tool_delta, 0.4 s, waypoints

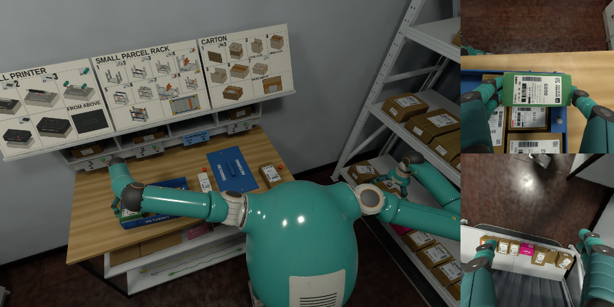R 717 1013 648, 0 100 0, -59 0 80, 126, tips 0 -75 146, 12 74 147, -12 74 147. L -487 994 552, 7 89 -45, -98 -4 -22, 95, tips 0 57 145, 12 -55 147, -12 -55 147. Base. Camera 1084, -2 74 67, 100 3 0

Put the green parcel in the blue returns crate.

Ri500500500m500500500 L497500507499501501485t500470498i500526499m500526499
